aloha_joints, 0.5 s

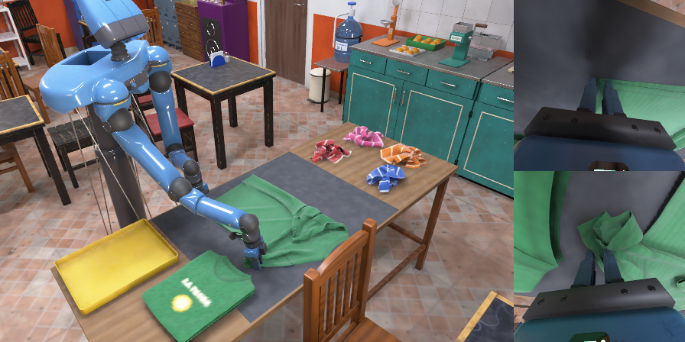R joints 21 42 47 5 -85 -15, 653 -412 816, 11 5 -99, 11 99 6, 20. L joints -54 5 105 -5 -103 18, 331 -102 815, 14 -5 -99, 57 82 4, 16. Torso joints 657. Base. Camera 875 -1457 1981, -16 81 -56, 98 17 -3
[-0.950, 0.083, 1.835, -0.089, -1.797, 0.316, 0.17, 0.362, 0.734, 0.828, 0.085, -1.478, -0.254, 0.21, 0.657, 0.000, 0.000, 0.000]

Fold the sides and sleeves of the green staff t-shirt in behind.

[-0.947, 0.086, 1.826, -0.082, -1.793, 0.316, 0.20, 0.361, 0.737, 0.812, 0.076, -1.466, -0.253, 0.16, 0.656, 0.000, 0.000, 0.000]
